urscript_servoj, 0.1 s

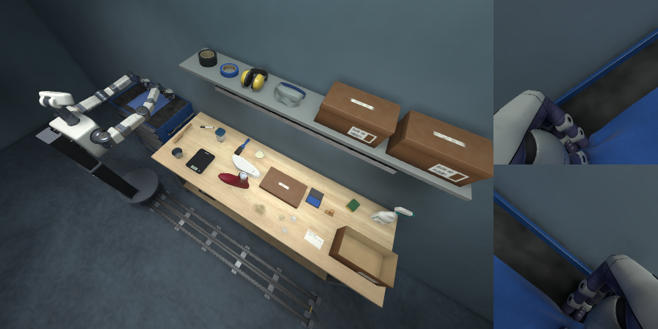R joints 86 5 -77 30 60 -60 30, 810 -102 76, 0 0 -100, 100 -2 0, 13, tips 16 20 124, 21 47 125, 4 48 126, -12 47 122, -27 49 110. L joints 79 9 -47 33 40 -65 15, 815 175 77, 0 0 -100, -100 2 0, 1, tips 15 -34 125, 21 -49 125, 4 -50 125, -12 -47 122, -27 -49 109. Torso joints 674. Base. Camera -183 -1455 1342, 46 20 -87, 46 -88 5
servoj([1.5068, 0.0813, -1.3468, 0.5300, 1.0457, -1.0540, 0.5291]) # right
rq_move(222) # right
set_thumb([0.016, 0.020, 0.124]) # right
set_index([0.021, 0.047, 0.125]) # right
set_middle([0.004, 0.048, 0.126]) # right
set_ring([-0.012, 0.047, 0.122]) # right
set_little([-0.027, 0.049, 0.110]) # right
servoj([1.3754, 0.1566, -0.8213, 0.5773, 0.6906, -1.1410, 0.2702]) # left
rq_move(252) # left
set_thumb([0.015, -0.034, 0.125]) # left
set_index([0.021, -0.049, 0.125]) # left
set_middle([0.004, -0.050, 0.125]) # left
set_ring([-0.012, -0.047, 0.122]) # left
set_little([-0.027, -0.049, 0.109]) # left
set_torso([0.674])
set_base([0.000, 0.000, 0.0000])

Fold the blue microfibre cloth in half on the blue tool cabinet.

servoj([1.5052, 0.0692, -1.3454, 0.5040, 1.0484, -1.0454, 0.5160]) # right
rq_move(255) # right
set_thumb([0.016, 0.036, 0.122]) # right
set_index([0.020, 0.043, 0.123]) # right
set_middle([0.004, 0.047, 0.124]) # right
servoj([1.3759, 0.1494, -0.8215, 0.5536, 0.6912, -1.1267, 0.2615]) # left
rq_move(255) # left
set_thumb([0.017, -0.052, 0.119]) # left
set_index([0.020, -0.042, 0.122]) # left
set_middle([0.004, -0.048, 0.123]) # left
set_ring([-0.012, -0.048, 0.122]) # left
set_little([-0.027, -0.048, 0.109]) # left
